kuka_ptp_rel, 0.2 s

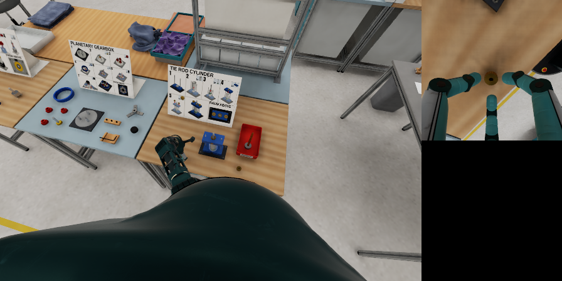R joints -41 22 54 -33 -47 -126, 454 271 844, 0 0 -100, -100 -6 0, 40, tips 0 -28 152, 24 14 153, -24 14 153. Torso joints 842. Base. Camera 95 14 1720, 48 11 -87, 21 -98 0

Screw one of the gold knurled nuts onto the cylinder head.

PTP_REL {A1 -0.01, A2 0.07, A3 -0.36, A4 -0.15, A5 0.25, A6 0.23}
GRIP(39.9)
